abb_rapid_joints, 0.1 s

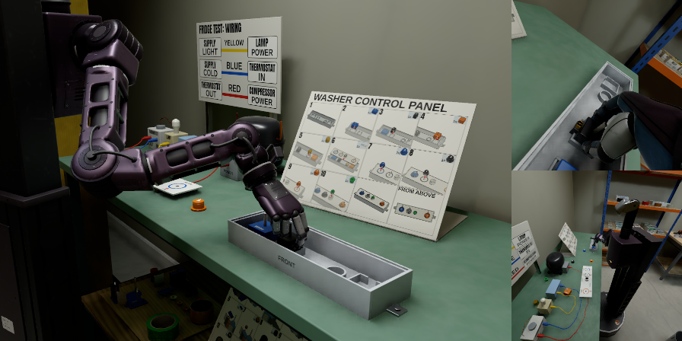R joints -41 22 71 108 20 -80 63, 56 -610 36, 16 -3 -99, -33 -94 -2, 24, tips 12 21 104, 19 57 105, 6 58 105, -9 36 47, -18 35 43. Torso joints 709. Base. Camera -641 -969 380, 82 51 -26, 53 -85 0
MoveAbsJ [-41.1,21.5,70.5,108.0,20.1,-79.8,63.2], vmax, fine, tool0;
g_MoveTo 23.9;
Set_thumb [11.9,21.0,104.1];
Set_index [19.1,57.5,105.3];
Set_middle [5.6,57.5,105.4];
Set_ring [-8.9,36.2,46.9];
Set_little [-18.5,34.9,42.5];
Set_torso [709.4];
Set_base [0.0,0.0,0.0];

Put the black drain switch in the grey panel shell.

MoveAbsJ [-42.9,22.8,69.1,106.6,21.2,-78.7,65.2], vmax, fine, tool0;
g_MoveTo 8.9;
Set_thumb [15.2,54.1,90.1];
Set_index [17.6,40.3,99.8];
Set_middle [4.3,40.0,97.9];
Set_ring [-9.0,36.4,46.8];
Set_little [-18.0,35.0,43.0];
Set_base [0.1,-0.1,0.0];
